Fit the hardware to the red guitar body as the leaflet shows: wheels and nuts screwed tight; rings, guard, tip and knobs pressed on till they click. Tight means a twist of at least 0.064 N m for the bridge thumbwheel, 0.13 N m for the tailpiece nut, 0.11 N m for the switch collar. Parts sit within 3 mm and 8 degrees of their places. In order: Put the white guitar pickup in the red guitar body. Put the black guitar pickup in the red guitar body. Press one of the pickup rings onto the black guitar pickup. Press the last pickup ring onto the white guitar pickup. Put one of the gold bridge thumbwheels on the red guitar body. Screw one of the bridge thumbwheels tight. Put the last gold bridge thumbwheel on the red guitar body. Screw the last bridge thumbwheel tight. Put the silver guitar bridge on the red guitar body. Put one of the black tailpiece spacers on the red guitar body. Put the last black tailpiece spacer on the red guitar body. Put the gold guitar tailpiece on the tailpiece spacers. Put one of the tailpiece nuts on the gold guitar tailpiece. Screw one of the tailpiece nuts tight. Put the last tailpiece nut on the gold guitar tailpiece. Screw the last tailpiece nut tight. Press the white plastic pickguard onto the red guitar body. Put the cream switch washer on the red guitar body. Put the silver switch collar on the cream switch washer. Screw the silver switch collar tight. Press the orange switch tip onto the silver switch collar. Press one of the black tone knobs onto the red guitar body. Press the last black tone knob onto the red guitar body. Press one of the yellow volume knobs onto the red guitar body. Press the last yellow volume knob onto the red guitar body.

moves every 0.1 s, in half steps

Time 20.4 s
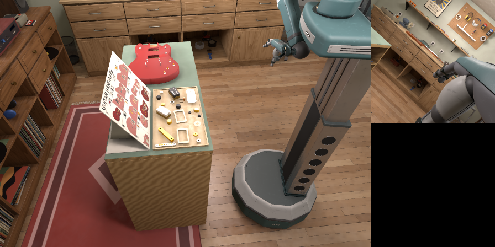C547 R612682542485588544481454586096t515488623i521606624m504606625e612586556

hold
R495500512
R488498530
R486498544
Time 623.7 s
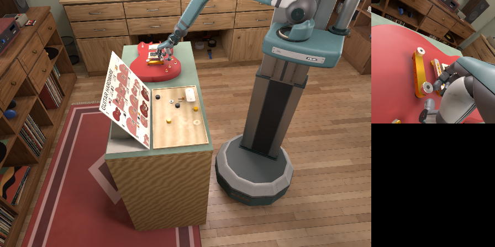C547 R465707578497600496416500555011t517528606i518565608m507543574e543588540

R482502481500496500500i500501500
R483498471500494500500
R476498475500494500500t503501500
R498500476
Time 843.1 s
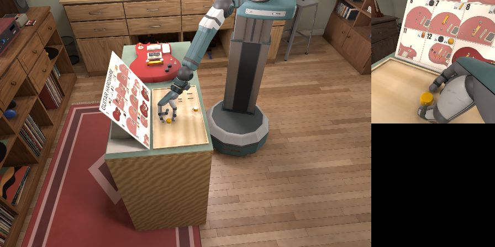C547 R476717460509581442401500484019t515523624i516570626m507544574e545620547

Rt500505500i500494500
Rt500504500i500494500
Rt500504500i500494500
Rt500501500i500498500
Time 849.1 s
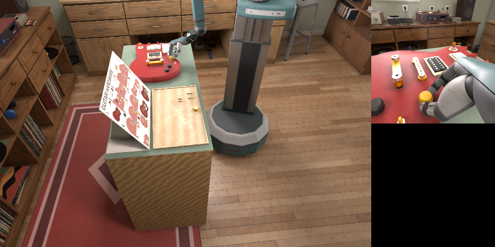C547 R478708588462577448417497556009t515529624i516562626m507544565e521582601

R500510500t501508498
Rt501510498i501492498
Rt500511497i501490497m500501499
Rt500512497i501489497
Rt501513497i502488496
Rt501514497i502487496m500500499
hold
R497500500
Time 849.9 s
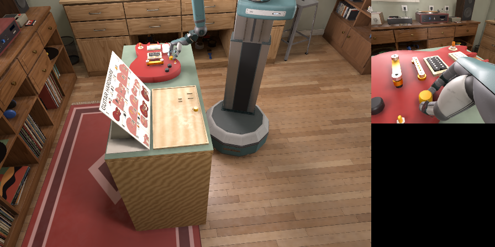C547 R478708588461576448418497557009t516530624i515562625m507545563e521583601

R497496500t500514496
R497496500
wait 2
Rt501507498i501493498
Rt500499500i500499500
Rt500498500i500502500
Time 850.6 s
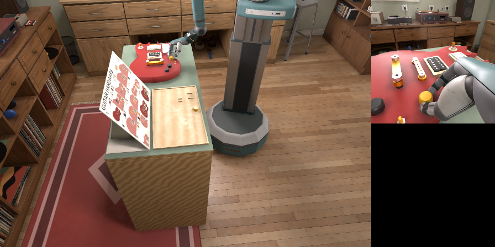C547 R478708588462577448418497557010t514529624i515562626m507545563e521582601

Rt500496500i500504500
Rt501494500i500508500m500500502
Rt501494500m500500504
Rt501498500m499500506
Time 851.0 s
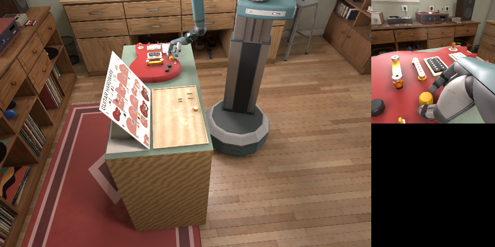C547 R477707588462576448418497557019t515523625i515569626m507545565e521582601

Rm499500506
Rm500500506
Rt500501500m500500502
Rm500500502
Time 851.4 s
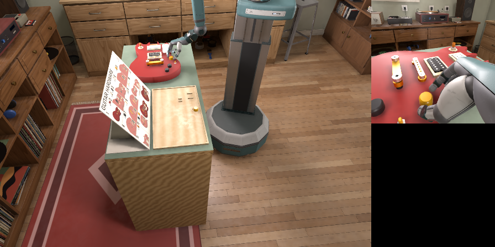C547 R478707588462576448418497557020t515523625i515571626m506544572e521582601

Rm500500502
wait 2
R503478494503498500500t500499500m500499501
R504458484504494498500
R508458464511484494500
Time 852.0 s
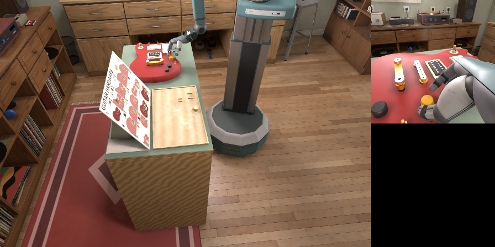C547 R478703587463577448416497555020t515523625i515571626m506544574e523578600

R513474444517474491500
R514488431519470491500
R514494429519468491500
R516498427519468491500
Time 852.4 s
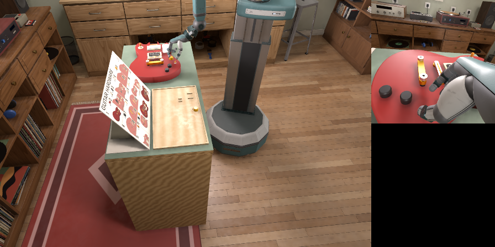C547 R481700575478586453407496537020t515522625i515571626m507544574e527570593

R517500429518468492500
R518502427518468495500
R516502427517466496500
R517504426518466498500
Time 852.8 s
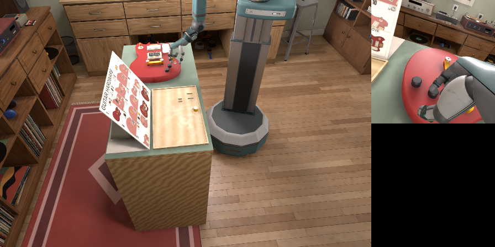C547 R485701561492592462401497514020t515522625i515571626m507544574e531568584

R518504427518466498500
R518504427517466499500
R520504426517466499500
R520504426516466501500
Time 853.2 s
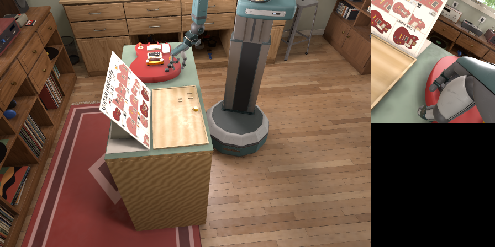C547 R489702547500596473401497489020t515522625i515571626m506544574e534567576

R521504427514466502500
R523504426516466504500
R521504424516464504500
R523504426514466505500
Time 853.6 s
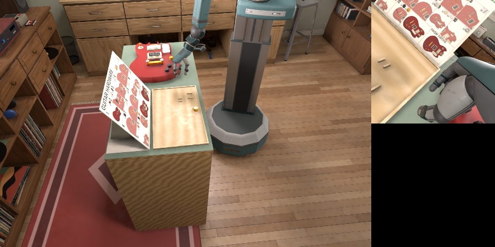C547 R493703534504598483406498467020t515522625i515571626m506544574e538568568

R523504426513466507500
R524504424513466507500
R525504423513466507500
R525506423512466508500
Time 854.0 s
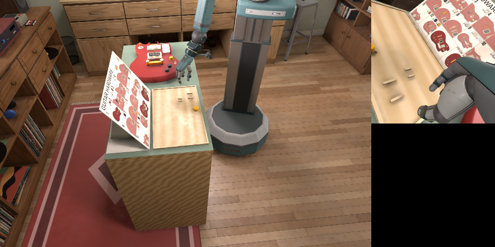C547 R497704518502600495418499442020t515522625i515571626m506544574e543570560

R525506423512466508500
R524506424510466509500
R527504424510464512500
R527506424510464512500
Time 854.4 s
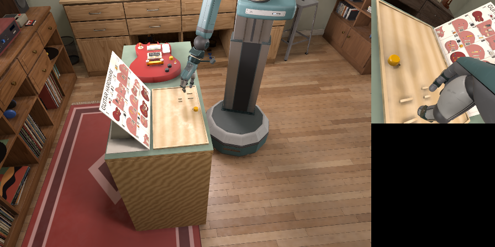C547 R502705503495600503435499424020t515522625i515571626m506544574e547574553

R528506422509466511500
R528510422508466512500
R527512424508468512500
R523516437506472511500
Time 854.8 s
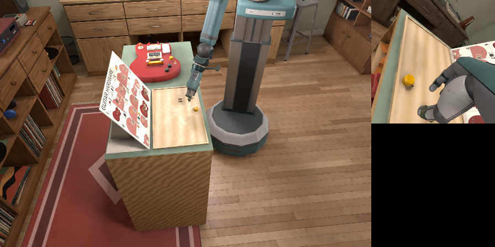C547 R507707487485599508456500410020t515522625i515571626m506544574e552579546

R517516453503480508500
R510512474500488506500
R505502488500496503500
hold
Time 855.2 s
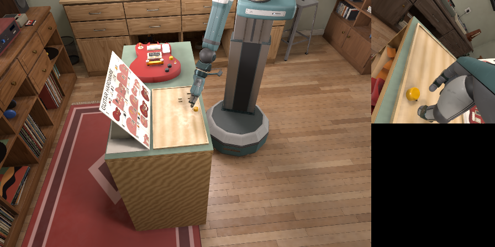C547 R508710481480598508465500406020t515522625i515571626m506544574e554583543

hold
hold
hold
R504504496497510492500
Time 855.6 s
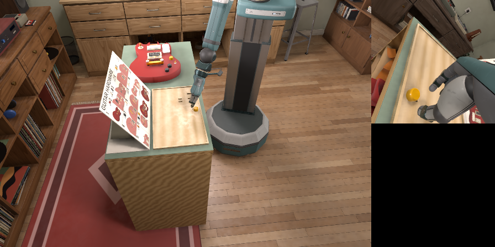C547 R509709481480598508464500407020t515522625i515571626m506544574e554583543

R508508491494518486500
R509518490492520485500
R507528493494514489500
R504532496497508494500
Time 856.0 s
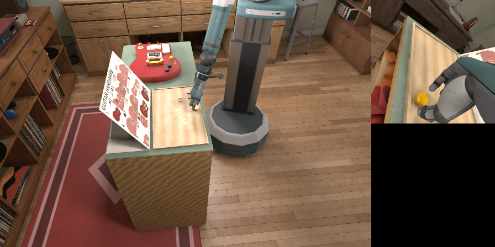C547 R511714479490599505453500412020t515522625i515571626m506544574e554586542

R501528499
R500516500
hold
R500500500
hold
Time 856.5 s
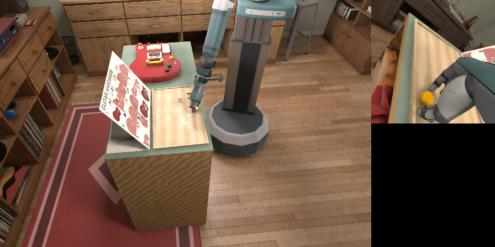C547 R511717479491599505453500412020t515522625i515571626m506544574e554589541

Rt500506500i500493500
hold
Ri500493500
Rt500505500i500493500
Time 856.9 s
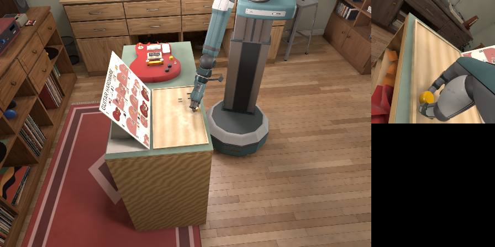C547 R511717479491599505453500412012t515527625i515565626m507543574e554589541

Rt500502499i500495499
Rt500507498i501491497m500500499
Rt501512496i502488495m500500497
Rt501515496i502488496
